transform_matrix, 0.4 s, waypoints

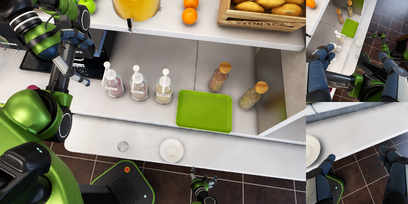R 512 -244 112, 65 22 -73, 44 -89 12, 107, tips 0 -63 146, 12 61 147, -12 61 147. L 279 221 902, 46 -31 -83, -50 -86 4, 108, tips 0 63 146, 12 -62 147, -12 -62 147. Camera 233 -151 1402, 22 31 -92, 80 -60 -1
right matrix: 0.621 0.440 0.648 0.512 0.398 -0.890 0.223 -0.244 0.675 0.120 -0.728 0.112; gripper: 0.107; thumb: 0.000 -0.063 0.146; index: 0.012 0.061 0.147; middle: -0.012 0.061 0.147
left matrix: 0.731 -0.503 0.462 0.279 -0.397 -0.863 -0.312 0.221 0.555 0.044 -0.831 0.902; gripper: 0.108; thumb: 0.000 0.063 0.146; index: 0.012 -0.062 0.147; middle: -0.012 -0.062 0.147

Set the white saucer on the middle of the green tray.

right matrix: 0.783 0.392 0.483 0.503 0.255 -0.911 0.324 -0.213 0.567 -0.131 -0.813 0.100; gripper: 0.073; thumb: 0.000 -0.045 0.146; index: 0.012 0.043 0.147; middle: -0.012 0.043 0.147
left matrix: 0.729 -0.525 0.439 0.360 -0.265 -0.807 -0.527 0.167 0.631 0.268 -0.728 0.836; gripper: 0.100; thumb: 0.000 0.058 0.146; index: 0.012 -0.058 0.147; middle: -0.012 -0.058 0.147
